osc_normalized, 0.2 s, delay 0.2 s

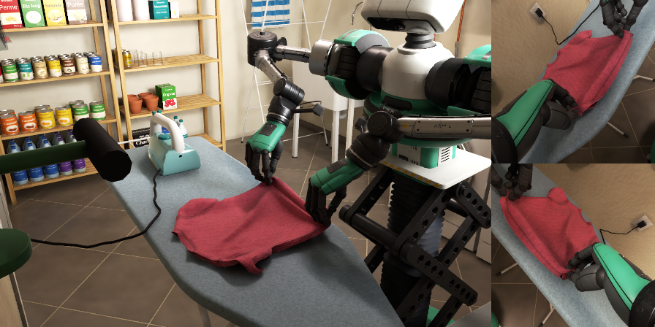R 412 -110 927, 0 1 -100, 94 34 1, 0, tips 16 48 121, 25 57 125, 4 56 124, -12 51 122, -28 53 109. L 414 118 926, -1 0 -100, -88 48 1, 0, tips 14 -45 121, 18 -58 125, 4 -56 124, -12 -52 122, -28 -53 110. Base. Camera 963 750 1388, -45 -80 -38, -87 50 -2

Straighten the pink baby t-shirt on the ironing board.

[-0.044, 0.001, -0.040, 0.001, 0.001, 0.021, 1.00, 0.000, 0.000, 0.000, 0.000, 0.000, 0.000, 0.000, 0.000, 0.000, 0.000, 0.000, 0.000, 0.000, 0.000, 0.000, -0.047, 0.000, -0.039, 0.000, -0.001, -0.008, 1.00, 0.000, 0.000, 0.000, 0.000, 0.000, 0.000, 0.000, 0.000, 0.000, 0.000, 0.000, 0.000, 0.000, 0.000, 0.000, 0.000, 0.000, 0.000]
